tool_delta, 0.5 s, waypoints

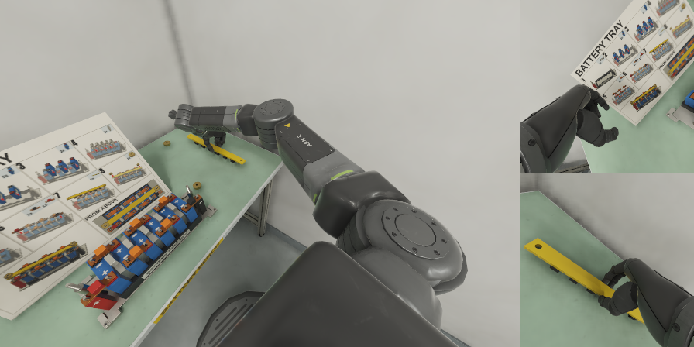R -178 503 602, 0 100 0, 51 0 86, 20, tips 15 30 124, 23 65 125, 5 65 125, -10 41 58, -21 40 53. L -512 318 12, 1 100 0, 64 -1 -77, 24, tips 15 -19 124, 15 -74 125, 6 -43 74, -10 -40 66, -21 -39 59. Base. Head -42 45. Camera 530, 3 74 67, 100 -5 0

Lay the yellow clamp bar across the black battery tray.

R494488462500500500485t502525490i499486496m500487495r500502498l500500500 L500500500500500500499t500499500i500500500m500500500r500500499l500500500 B500500500 E501500
